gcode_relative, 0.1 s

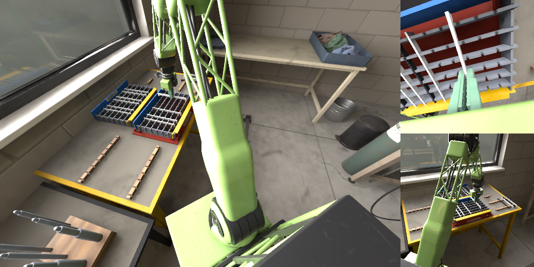R 763 -31 82, 1 -1 -100, 73 -68 1, 3. Base. Camera 9 159 627, 58 -30 -76, -46 -89 0

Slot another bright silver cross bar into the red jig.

G91 G1 X-11.6 Y12.3 Z-2.7 A0.0 B0.0 C0.0 S0.0
